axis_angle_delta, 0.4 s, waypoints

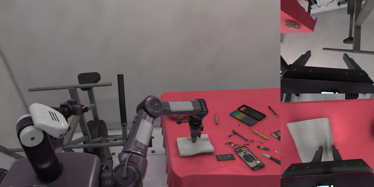R 546 -551 38, 17 0 -99, 99 -2 17, 31. L 575 40 302, 87 -32 -37, 34 94 0, 110. Camera -370 -326 940, 85 5 -53, 1 -100 -9

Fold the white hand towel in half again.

right position: -1.4 1.7 6.0; rotation: -0.73 -0.68 -0.02 0.1; gripper: 6.8
left position: 0.0 0.0 0.0; rotation: -0.63 0.05 -0.78 0.1
